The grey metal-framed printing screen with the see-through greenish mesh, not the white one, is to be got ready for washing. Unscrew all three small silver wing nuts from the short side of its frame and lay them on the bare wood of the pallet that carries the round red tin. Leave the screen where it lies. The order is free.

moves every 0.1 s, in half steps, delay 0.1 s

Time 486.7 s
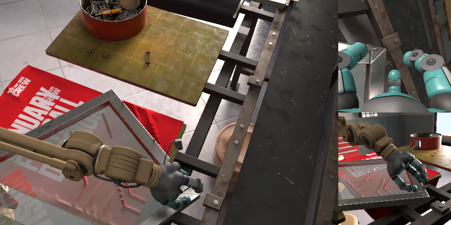C554 R523730355577564501525471408051t500444620i524514620m478512620e377678379

hold
Rt500513500
Rt500506500
hold
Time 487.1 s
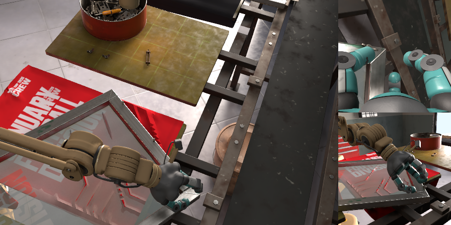C554 R523730355577564501525471408047t500458619i524514620m472516620e377678379

hold
hold
hold
Rm504498500
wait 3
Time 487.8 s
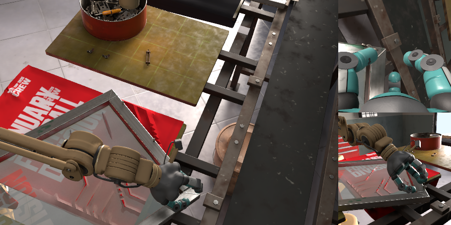C554 R523730355577564501525471408044t500460620i524514620m474515620e377678379

hold
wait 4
R506498508511508497500
R513500518524518492500
R516512521531522491500
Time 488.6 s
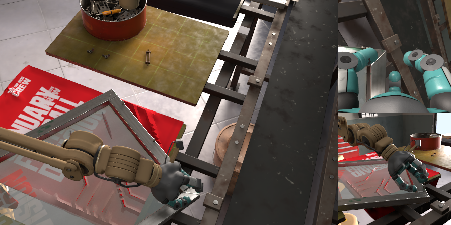C554 R525729356578562502519479404043t500460620i524514620m475514620e378679380

R513522518528520491500
R509524508517512494500
R503522503
R500514500
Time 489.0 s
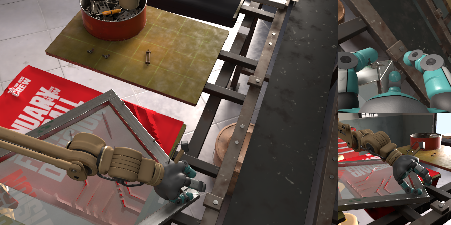C554 R527734359581559502509491401043t500460620i524514620m476514620e379681380

R499510501
R499510501501488501500m498501501
R499508501501474501500t500501500m495503502
R497506500500466500500m491505503
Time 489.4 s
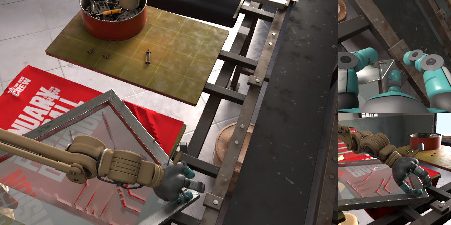C554 R526735359580559509517491402040t500459620i524514620m480512618e379683379

R497504500500464500500t500502500m488507504
R496506499501466499500m487507505
R497504497501468499500m486508505
R500500497t500501499m486508505
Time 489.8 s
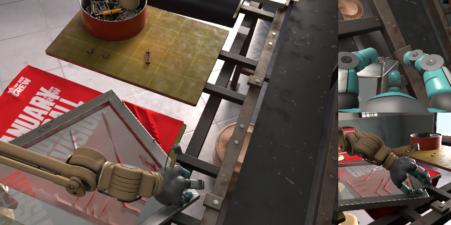C554 R525735360576559527540491409041t500460620i524514620m478513619e380690374

R501496496500500500500m486508505
R496496499501516504500t500500499m486508504
R487500502502526510500
R483502503503532511500t500499500m492505502
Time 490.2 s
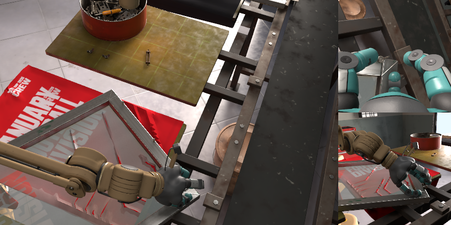C554 R524734359576562521532493406045t500461619i524514620m472516621e379685376

R483504503503532511500m495503501
R489510503503520508500
R496514501501508504500
R501514501
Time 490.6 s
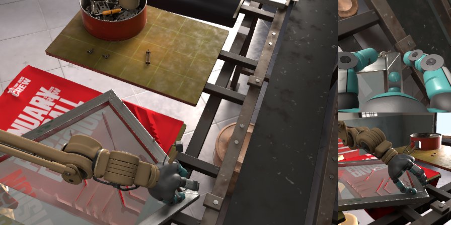C554 R522734359575566511518495402043t500460619i524514620m475515620e378679379

Rm493504502
Rm493504502
R503510503
R503508503m494504502
R503502503
R504498501m494503502
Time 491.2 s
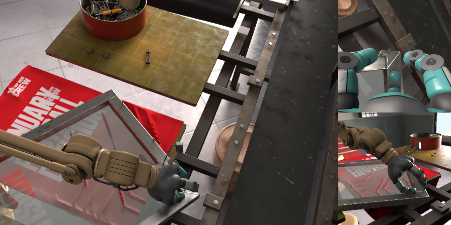C554 R522734359574566510518495402042t500460619i524514620m476514619e378679379

hold
R503502500m496502501
R503508500
R503512500
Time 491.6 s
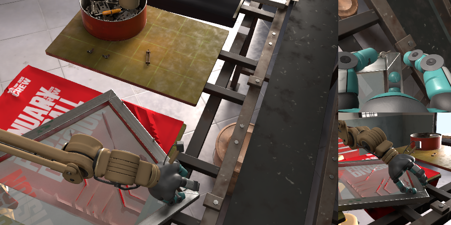C554 R522734359574566510518496402044t500460619i524514620m474515620e378679379

Rm496502501
hold
R504508501
hold
R504506501
R504498501m495503502
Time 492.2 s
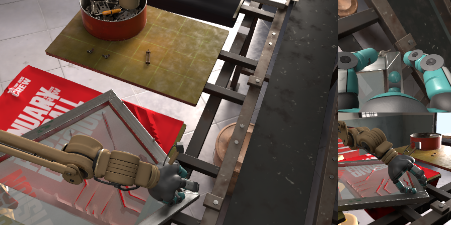C554 R522735359574566510518495402043t500460619i524514620m476514618e378680379

R507490501500498497500m495503501
R516490498498494487500
R525494497497490480500
R520504497497492486500
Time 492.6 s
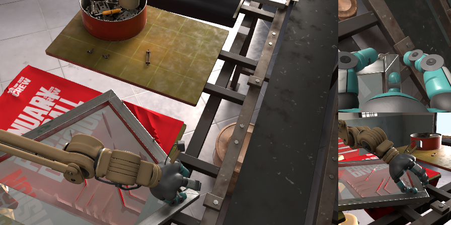C554 R524733359577562512520493402046t500460619i524514620m472516619e379682378

R507514498
R500514500m498501501
R500514500501498499500
R500512503503488500500t500500501m495503502
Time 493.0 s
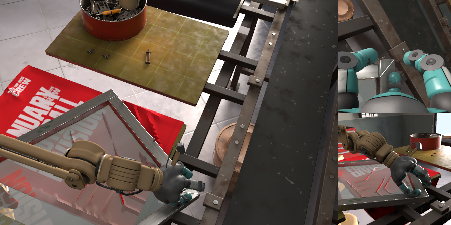C554 R526734359580559513522491403043t500460619i524514620m475514618e379683378

R500510503503476500500m494503502
R499510501503470500500t500501501
R499510501503470500500t500503501
R500508500503480500500t500503500
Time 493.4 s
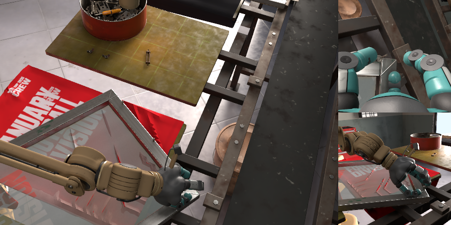C554 R525734359576560525538491408043t500459620i524514620m477513617e380690374

R503508500t500504499
Rt500503498
Rt500502497
Rt500501496
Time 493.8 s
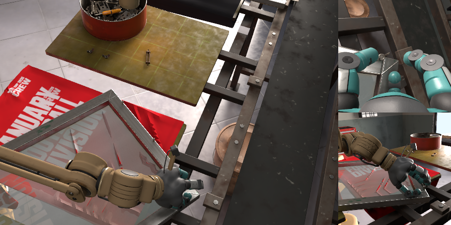C554 R525734359574560530543492410041t500461620i524514620m477513617e381692373

Rt500499497
Rt500497499
R506502500501502499500t500496502
R504494501501508499500t500498503
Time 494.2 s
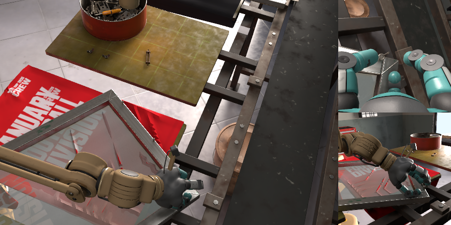C554 R525734359575560530543492410041t500460617i524514620m477513616e380691374

R499494501501518504500t500500502
R487496502503526508500
R483498503503532511500m496502501
R483500503503532511500t500501500
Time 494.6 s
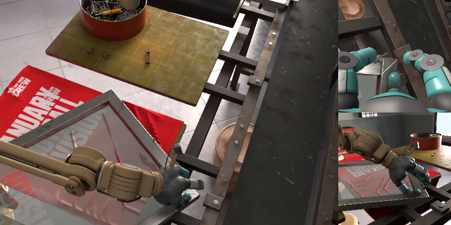C554 R524733359576562520529494405046t500459619i524514620m473516619e378682377

R490506504503520508500m497502501
R496512501501508504500
R500512500m496502501
hold
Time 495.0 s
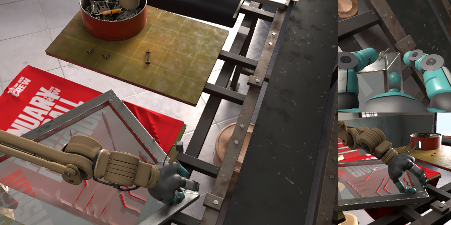C554 R522734359575566511518496402044t500460619i524514620m474515618e378679379

hold
R501506501t500507500
Rt500511503
Rt500511503
